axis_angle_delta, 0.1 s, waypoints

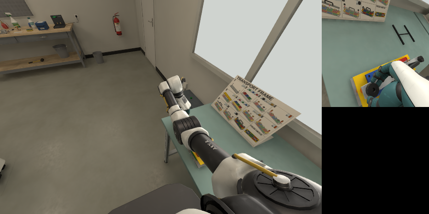R 536 -371 954, 17 12 -98, -80 -56 -21, 29, tips 14 25 124, 24 69 125, 6 68 125, -10 43 56, -22 42 51. Base. Head -22 45. Camera 68 -34 1558, 65 -26 -71, -37 -93 0

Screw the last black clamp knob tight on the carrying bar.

position: 0.0 -0.1 0.0; rotation: 0.00 0.00 1.00 27.0; gripper: 3.7; thumb: 0.1 -0.4 0.0; index: 0.0 0.4 0.0; middle: 0.1 0.5 0.0; ring: 0.0 -0.1 0.4; little: 0.1 -0.2 0.3
base: 0.1 0.0 0.0
head: 0.3 0.1
